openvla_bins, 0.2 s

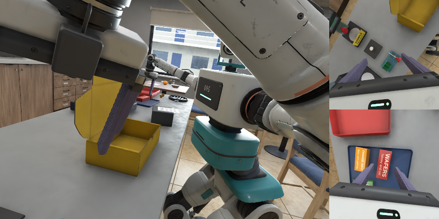R -151 -138 1393, -24 90 36, 89 35 -28, 78. L -150 41 235, -46 78 43, 81 16 57, 128. Base. Camera 319, 14 -96 -25

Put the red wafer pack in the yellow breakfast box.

120 147 136 128 128 128 155 128 128 128 128 128 128 255 128 128 128
